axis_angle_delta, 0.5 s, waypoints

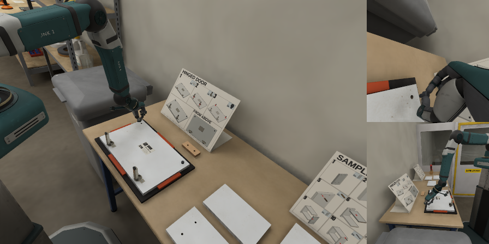R 596 -167 859, 5 -27 -96, 100 2 4, 3, tips 18 33 106, 18 58 108, 6 45 65. Base. Camera -227 -545 1562, 77 14 -62, 26 -96 10

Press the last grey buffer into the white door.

position: 0.0 0.2 -1.0; rotation: 0.70 0.54 0.47 0.4; gripper: 0.0; thumb: 0.0 0.2 -0.1; index: 0.1 -0.3 -0.1; middle: 0.0 0.0 0.0
